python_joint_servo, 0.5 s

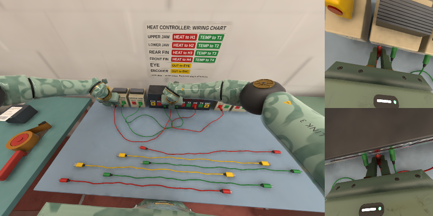R joints 92 5 -112 67 -130 67 -125, 610 -21 49, 43 0 -90, 1 -100 0, 12. L joints 100 44 -124 81 -113 47 -146, 609 328 50, 41 -1 -91, 0 -100 1, 12. Torso joints 350. Base. Camera 137 5 537, 68 4 -73, 6 -100 0
right.servo_j([1.604, 0.089, -1.962, 1.169, -2.267, 1.177, -2.177])
right.gripper.move(0.012)
left.servo_j([1.747, 0.776, -2.163, 1.409, -1.975, 0.820, -2.552])
left.gripper.move(0.012)
torso.move(0.350)
base.move(0.000, 0.000, 0.000)

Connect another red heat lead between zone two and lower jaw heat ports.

right.servo_j([1.609, 0.095, -1.965, 1.181, -2.278, 1.174, -2.163])
right.gripper.move(0.000)
left.servo_j([1.750, 0.784, -2.164, 1.427, -2.002, 0.812, -2.525])
left.gripper.move(0.000)
base.move(0.001, 0.000, -0.001)
